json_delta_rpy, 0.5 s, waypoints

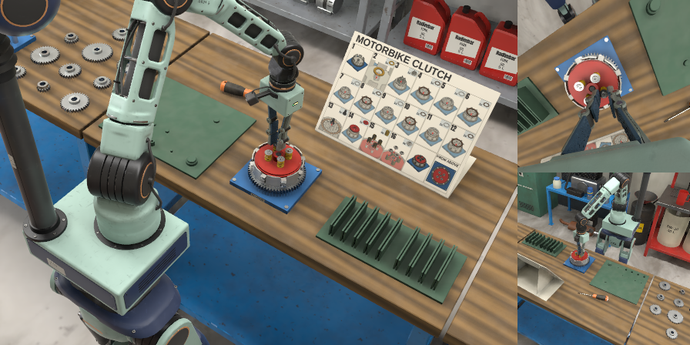R 488 -82 998, 0 0 -100, 23 97 0, 18. Base. Camera -550 -662 2113, 59 36 -72, 56 -83 5

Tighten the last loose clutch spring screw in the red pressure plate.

{"arm": {"position": {"x": -0.1, "y": 0.0, "z": 1.0}, "rotation": {"roll": 0.0, "pitch": 0.0, "yaw": -3.7}, "grip": 0.00}}
